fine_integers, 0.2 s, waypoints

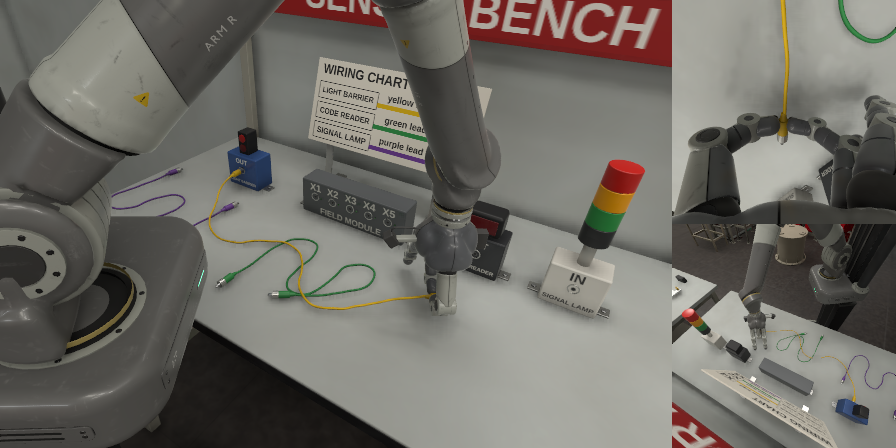R 525 228 30, 1 2 -100, 4 100 2, 7, tips 0 -17 157, 30 109 169, 0 13 159, -30 109 168. Base. Camera 310 -327 568, 5 83 -56, 100 -4 3
52468,22813,3017,705,31316,325,692,0,-1705,15682,3034,10917,16870,0,1317,15886,-3034,10885,16828,0,0,0

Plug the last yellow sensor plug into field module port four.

52157,25887,6167,-1455,31402,2022,0,0,-436,14952,3034,10139,17356,0,-745,14650,-3034,10083,17333,5,0,1
